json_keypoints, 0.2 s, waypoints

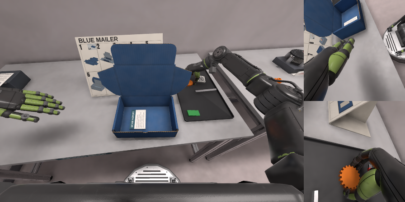R 623 -230 839, 0 0 -100, 44 90 1, 51, tips 15 11 124, 24 78 125, 7 76 125, -10 41 58, -21 41 53. L 272 416 984, -5 13 -99, -34 93 14, 29, tips 55 -104 74, 27 -143 97, 4 -153 102, -17 -145 98, -40 -122 85. Base. Head 0 52. Camera 96 1 1312, 61 0 -79, 0 -100 0
{"right": {"points": [622.5, -230.4, 958.5, 607.5, -262.0, 838.3, 638.6, -197.7, 838.7], "thumb": [14.8, 10.7, 124.4], "index": [24.2, 78.1, 125.5], "middle": [6.5, 76.2, 125.4], "ring": [-10.0, 41.0, 57.7], "little": [-21.4, 40.6, 52.7]}, "left": {"points": [277.6, 400.6, 1102.6, 263.4, 439.0, 987.1, 279.9, 393.2, 980.3], "thumb": [55.1, -103.9, 74.1], "index": [26.9, -143.1, 97.2], "middle": [4.0, -153.1, 102.4], "ring": [-17.2, -144.6, 97.9], "little": [-39.8, -122.4, 85.1]}, "base": [0.0, 0.0, 0.000], "head": [-0.001, 0.908]}

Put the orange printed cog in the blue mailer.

{"right": {"points": [622.3, -229.7, 968.3, 610.4, -254.6, 848.1, 635.0, -203.7, 848.4], "thumb": [16.0, 25.4, 123.2], "index": [23.6, 71.6, 125.2], "middle": [6.4, 69.7, 124.1], "ring": [-10.0, 41.9, 55.9], "little": [-21.4, 41.5, 50.9]}, "left": {"points": [278.1, 400.5, 1102.5, 263.8, 438.9, 987.1, 280.3, 393.0, 980.3], "index": [26.8, -143.2, 97.1], "middle": [3.4, -152.4, 103.0]}}
